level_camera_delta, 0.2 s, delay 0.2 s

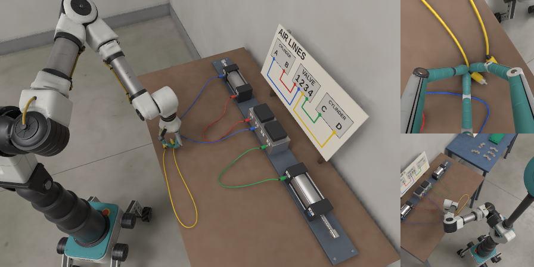R -150 956 607, 0 100 0, -64 0 76, 2, tips 0 -4 199, 9 6 199, -8 3 198. Base. Camera 968, -3 82 57, 100 4 0

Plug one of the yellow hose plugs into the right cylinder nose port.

R500490500500500500498t500507497i491494496m508496497 B500500500
